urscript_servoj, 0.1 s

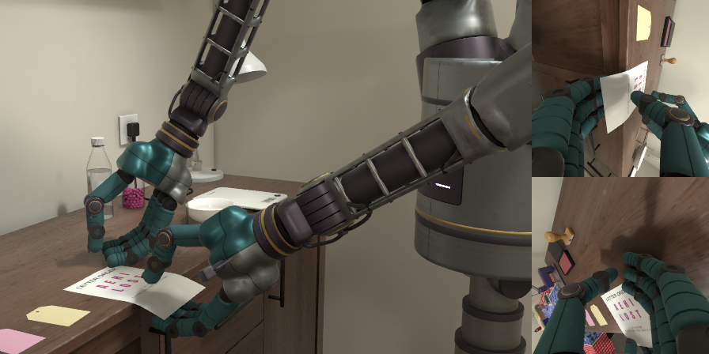R joints -33 82 -50 106 -27 -31 -130, 795 -195 35, 57 -4 -82, -82 -9 -57, 9, tips 0 -20 232, 37 17 235, 0 17 235, -37 15 233. L joints 54 87 38 107 -17 -19 92, 719 17 6, 59 -59 -55, 39 -38 84, 45, tips 0 38 232, 37 -35 235, 0 -35 235, -37 -35 235. Torso joints 242. Camera 927 1078 438, -34 -92 -21, -94 34 1
servoj([-0.5742, 1.4387, -0.8792, 1.8567, -0.4699, -0.5487, -2.2735]) # right
rq_move(243) # right
set_thumb([0.000, -0.020, 0.232]) # right
set_index([0.037, 0.017, 0.235]) # right
set_middle([0.000, 0.017, 0.235]) # right
set_ring([-0.037, 0.015, 0.233]) # right
servoj([0.9407, 1.5168, 0.6718, 1.8726, -0.3051, -0.3306, 1.6017]) # left
rq_move(199) # left
set_thumb([0.000, 0.038, 0.232]) # left
set_index([0.037, -0.035, 0.235]) # left
set_middle([0.000, -0.035, 0.235]) # left
set_ring([-0.037, -0.035, 0.235]) # left
set_torso([0.242])

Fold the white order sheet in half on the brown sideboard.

servoj([-0.5763, 1.4448, -0.8800, 1.8550, -0.4646, -0.5488, -2.2753]) # right
rq_move(242) # right
set_thumb([0.000, -0.021, 0.232]) # right
set_index([0.037, 0.018, 0.235]) # right
set_middle([0.000, 0.018, 0.235]) # right
set_ring([-0.037, 0.026, 0.237]) # right
rq_move(201) # left
set_thumb([0.000, 0.036, 0.232]) # left
set_index([0.037, -0.033, 0.235]) # left
set_middle([0.000, -0.033, 0.235]) # left
set_ring([-0.037, -0.033, 0.235]) # left
